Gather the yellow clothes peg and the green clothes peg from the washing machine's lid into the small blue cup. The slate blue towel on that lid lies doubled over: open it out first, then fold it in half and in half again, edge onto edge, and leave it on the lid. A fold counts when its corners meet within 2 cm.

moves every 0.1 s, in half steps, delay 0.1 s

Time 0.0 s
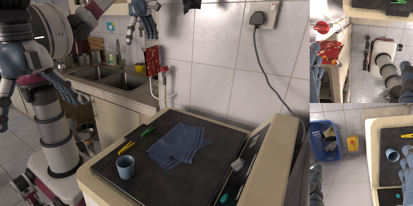C528 R437549344500600500560500580126t500425645i523574647m500574647r477574647e376457381 L487531463500600500440500420126t500576645i523426647m500426647r477426647e466471540

hold
Ri500503499r500503499
Ri500511495r500511495
Ri500517491r500517491
Ri500521487r500521487
Ri500517489r500517489
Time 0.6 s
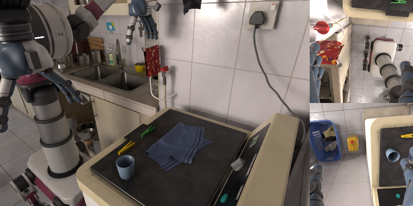C528 R437549344500600500560500580126t500425645i523586641m500574647r477586641e376457381 L487531463500600500440500420126t500576645i523426647m500426647r477426647e466471540

Ri500511492r500511492
Ri500507494r500507494
hold
hold
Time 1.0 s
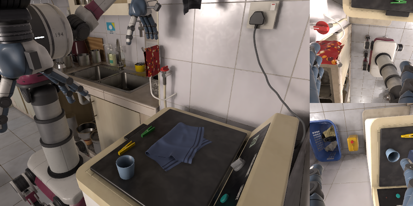C528 R437549344500600500560500580126t500424645i523601631m500574647r477601631e376457381 L487531463500600500440500420126t500576645i523426647m500426647r477426647e466471540

Li500498499r500498499
Li500490495r500490495
Li500486493r500486493
Li500480489r500480489
Li500485491r500485491
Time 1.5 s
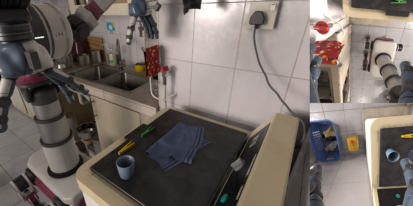C528 R437549344500600500560500580126t500424645i523602629m500574647r477602629e376457381 L487531463500600500440500420126t500576645i523415642m500426647r477415642e466471540

Li500487491r500487491
Li500491493r500491493
hold
hold
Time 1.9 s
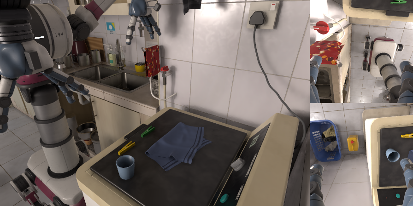C528 R437549344500600500560500580126t500424645i523602629m500574647r477602629e376457381 L487531463500600500440500420126t500576645i523400632m500426647r477400632e466471540

Re490502485
Re475506459
Re465510441
Re465516436
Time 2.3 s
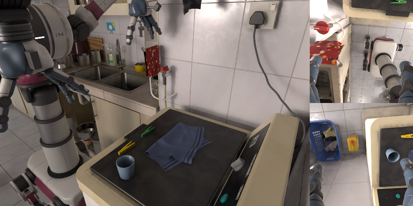C528 R437549344500600500560500580126t500424645i523602629m500574647r477602629e374458378 L487532463500600500440500420126t500576645i523398630m500426647r477398630e466471540

R500500500e465522436
Re468528436
Re469534437
Re473540438
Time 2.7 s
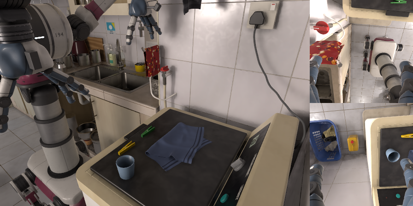C528 R437549344500600500560500580126t500424645i523602629m500574647r477602629e366462364 L487531463500600500440500420126t500576645i523398630m500426647r477398630e466471540

Re476544441
Re479548444
Re483554445
Re486558448
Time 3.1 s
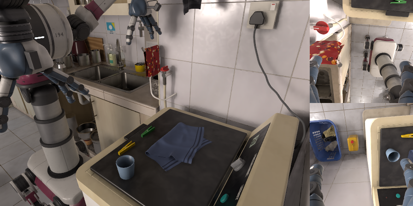C528 R437549344500600500561500580126t500424645i523602629m500574647r477602629e361471352 L487531463500600500440500420126t500576645i523398630m500426647r477398630e466471540

Re489560454
R501502501t500503500m500497500e494560461 Lt500497500m500504500
R504506507500506500500t500512500m500489500e502540477 L501500496t500488500m500512500
R510514513500512500500m500488500e508516494 L504502490m500512500
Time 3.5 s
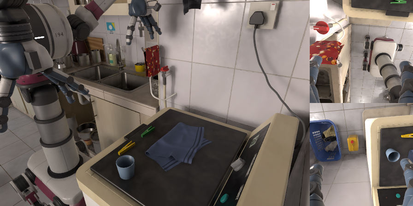C528 R437549344500600500561500580126t500425645i523602629m500573647r477602629e358483342 L487532463500600500440500420126t500575645i523398630m500427647r477398630e466471540

R516522518499520499500t500510499m500489499e516504504 L507502484t500490499m500511499
R522528524499526499500t500508499m500490499 L508504480t500492499m500511499
R525534529499530499500t500507500m500489500 L508504474t500493500m500512500
R528538532499536499500t500506500m500488500 L509504470t500494500m500513500
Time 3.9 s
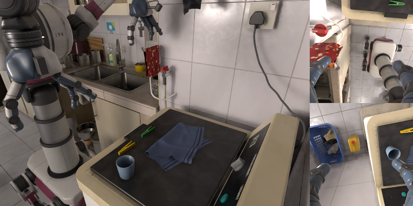C528 R441553347501600499571500571102t500438645i523602629m500558647r477602629e361485342 L488532460500600500440500420101t500562645i523398630m500443646r477398630e466470537

R530540535499538499500t500506500m500487500 L512506467t500494500m500513501
R532540536497538497500t500507500m500488500 L512508467499500499500t500492500m500512500
R532538536497538497500t500508500m500488500 L514510469t500492500m500512500
R530538538497538497500t500509500m500488500e540510519 L515512470497500497500t500491500m500512500
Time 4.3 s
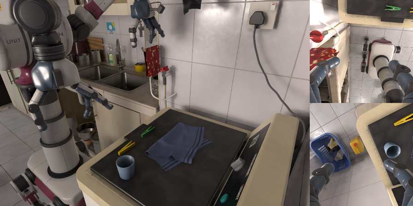C528 R448563355501600497589501546078t500446645i523602629m500542647r477602629e372486347 L490533453500600500440500420076t500554645i523398630m500459647r477398630e468469528

R530538538499538499500t500509500m500488500 L515514470t500491500m500512500
R532538536499538499500t500510500m500490500 L516518471497498497500t500490500m500511500
R532536536497540497500t500510500m500495500 L519520471497498494500t500490500m500505500
R533534538497540497500t500509500m500496500 L519524471496498493500t500491500m500504500
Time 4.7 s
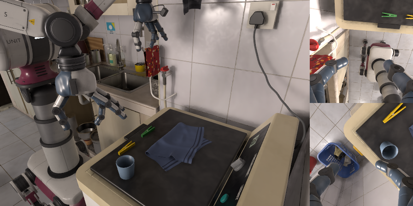C528 R454571363500600495598500519055t500456645i523602629m500529647r477602629e381488353 L494537446502600498440500420053t500544645i523398630m500473647r477398630e470469522

R532532539497538500500t500511500 L522528471494498492500t500489500
R533530538497538500500t500512500 L524536473494498492500t500488500
R535530539496538499500t500503499m500495499e545518537 L528544474493498490500t500495500m500502500
R535526542496538499500t500512497i500498502m500481494r500498502e543520539 L532554475491498489500t500493498i500501501m500512496r500501501
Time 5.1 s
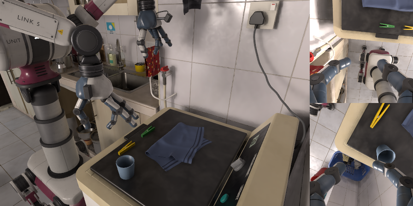C528 R461577370499600493600501494043t500466645i523602629m500526647r477602629e389489359 L498542441507600496441500419041t500534646i523398630m500475647r477398630e472471518

R536522543497538500500t500502500i500501500m500499500r500501500 L536560477488496486500t500496500i500500499m500500499r500500499
R538522545497538500500t500511498i500498502m500490497r500498502 L539566477488496483500t500494499m500506499
R539526543497538500500t500501501i500501500m500510503r500501500 L543572475488496483500t500497500m500494502
R538530542497536500500m500508502 L546576472487496482500
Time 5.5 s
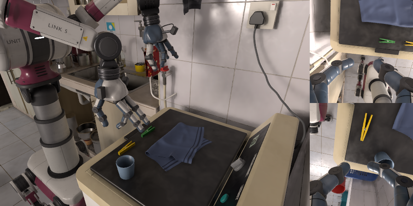C528 R468582379496600491594500466028t500472644i523602629m500518645r477602629e399494368 L506555435516598489443500418030t500528645i523400632m500480645r477400632e475475515

R533536538497534500500 L552578472487496482500i500498498r500498498
R528540532497528500500e532548530 L555576472487496482500
R519542521497518500500t500499500 L552566475488496483500i500498498r500498498
R510540510500510500500i500502498r500502498 L543552478491496486500i500495495r500495496
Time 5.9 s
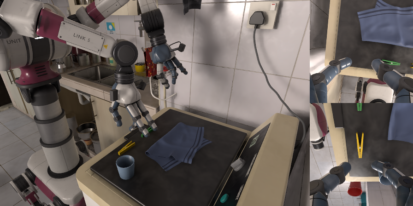C528 R476590387493599490582500442034t500473645i523601631m500525647r477601631e408505378 L518573428529594481446500416033t500527645i523403634m500476647r477403634e480482506

R504532504 L532536484494498489500
R500522503 L524522490496500493500
R500512500 L513512496
R500506500 L504504499r500498498
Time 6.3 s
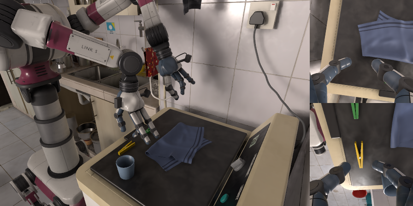C528 R477596388492599491580500440035t500473645i523601631m500525647r477601631e409508379 L524579425535591478447500415033t500527645i523402633m500476647r477399631e481485503

hold
hold
Lr500498498
L504500499499498499500
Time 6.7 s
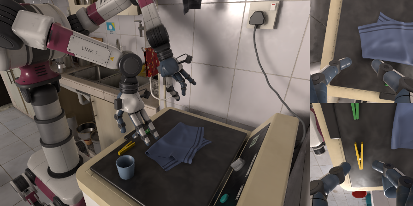C528 R477597388492599491580500440035t500473645i523601631m500525647r477601631e409508380 L524580425535591477447500416033t500527645i523402633m500476647r477399631e481486502

L514500494496496496500r500497497
L528502488491492492500e497496483
L544502484487490488500e495496476
L555500478483488483500e497502472
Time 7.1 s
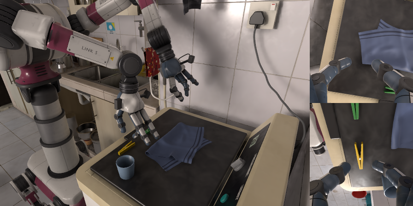C528 R477597388493599490580500440035t500473645i523601631m500525647r477601631e409508380 L530580423541587474451497413033t500527645i523402633m500476647r477399631e481485499

L562498470478488482500e498506468
L566496463474490481500i500498498e498508462
L563494458471494484500e496508458
L554494452470498488500i500495496e495512453
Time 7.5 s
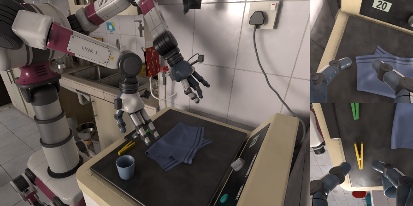C528 R477597388492599490580500440035t500473645i523601631m500525647r477601631e409508379 L542579416552578465456489411033t500527645i523403634m500476647r477400631e481487494

L544496448470504494500e493514452
L530502448475508501500e493518449
L516512452482512507500e492520451
L502520460490514513500i500498498e492524451
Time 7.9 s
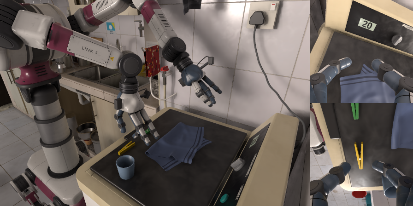C528 R477597388492599490580500440035t500473645i523601631m500525647r477601631e409508379 L550579405552569449453473416033t500527645i523399631m500476647r477400631e479489483

L491530472500514520500e491524452
L484536488510510524500e488522452
L483540503520504525500i500498498e485522452
L483538517527498524500e484522454
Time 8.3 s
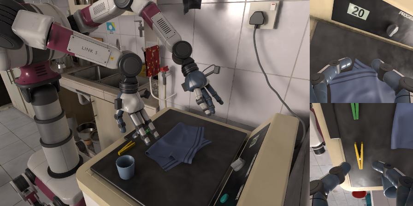C528 R477597388492599490580500440035t500473645i523601631m500525647r477601631e409508380 L547586401537577447450468419033t500527645i523399631m500476647r477400631e476494473

L488532527533492521500i500497497e484520459
L494524535534488516500e484518462
L499516538534486511500e482518461
L502508535531484505500e485516466
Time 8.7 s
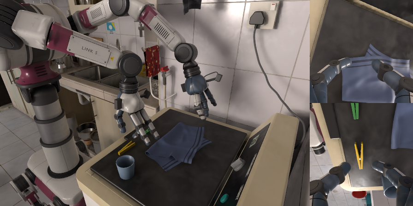C528 R477597388492599490580500440035t500473645i523601631m500525647r477601631e409508379 L545593407528591469459482411033t500527645i523399631m500476647r477400631e473498464

L505504530527486501500e485512478
L506500525521488498500e491510483
L503498517516490498500
L503498508
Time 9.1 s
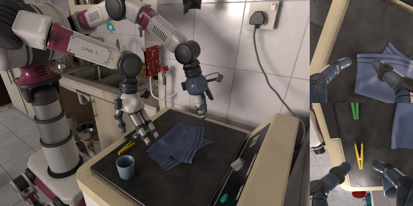C528 R477597388492599490580500440035t500473645i523601631m500525647r477601631e409508379 L546593414529595489468499405033t500527645i523400631m500476647r477400631e470501459

hold
R500500500
L500500500
hold
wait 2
